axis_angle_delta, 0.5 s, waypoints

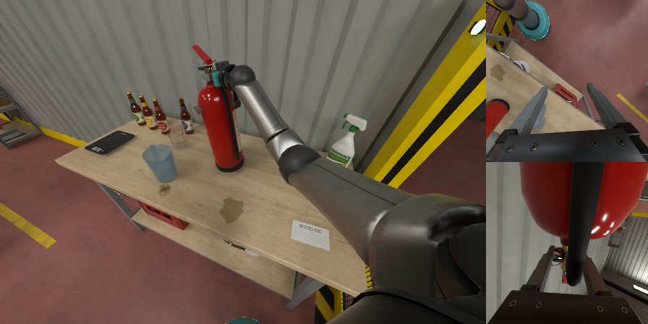R 740 -171 425, 98 15 -14, -17 98 -9, 47. L 419 349 395, 0 0 -100, 0 100 0, 80. Camera 87 -32 579, 69 -28 -66, -38 -93 0

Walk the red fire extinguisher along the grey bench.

right position: -0.7 -2.5 -0.2; rotation: 0.85 -0.42 0.32 4.7; gripper: 3.7
left position: 0.1 0.1 0.0
